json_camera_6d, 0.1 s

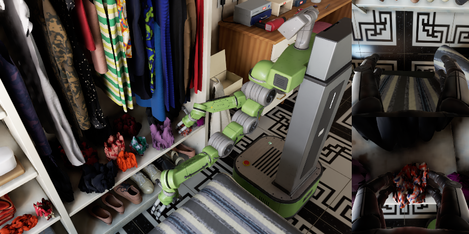R 50 59 1853, -32 40 86, 74 -45 49, 74, tips 17 -46 149, 18 45 149, -18 43 149, -18 -48 149. L -42 430 1438, -9 67 74, 74 -45 49, 126, tips 18 74 147, 18 -74 147, -18 -74 147, -18 74 147. Camera 1262, -5 -77 -64
{"right": {"position": [0.050, 0.059, 1.853], "rotation": [-0.586, -0.797, 0.148, 0.743, -0.454, 0.492], "gripper": 0.074, "thumb": [0.017, -0.046, 0.149], "index": [0.018, 0.045, 0.149], "middle": [-0.018, 0.043, 0.149], "ring": [-0.018, -0.048, 0.149]}, "left": {"position": [-0.042, 0.430, 1.438], "rotation": [-0.662, -0.594, 0.457, 0.745, -0.451, 0.492], "gripper": 0.126, "thumb": [0.018, 0.074, 0.147], "index": [0.018, -0.074, 0.147], "middle": [-0.018, -0.074, 0.147], "ring": [-0.018, 0.074, 0.147]}}

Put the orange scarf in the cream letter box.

{"right": {"position": [0.050, 0.059, 1.853], "rotation": [-0.585, -0.798, 0.148, 0.743, -0.454, 0.492], "gripper": 0.024, "thumb": [0.018, -0.029, 0.147], "index": [0.018, 0.012, 0.143], "middle": [-0.018, 0.012, 0.144], "ring": [-0.018, -0.010, 0.142]}, "left": {"position": [-0.042, 0.430, 1.438], "rotation": [-0.662, -0.594, 0.457, 0.745, -0.451, 0.492], "gripper": 0.126, "thumb": [0.018, 0.074, 0.147], "index": [0.018, -0.074, 0.147], "middle": [-0.018, -0.074, 0.147], "ring": [-0.018, 0.074, 0.147]}}
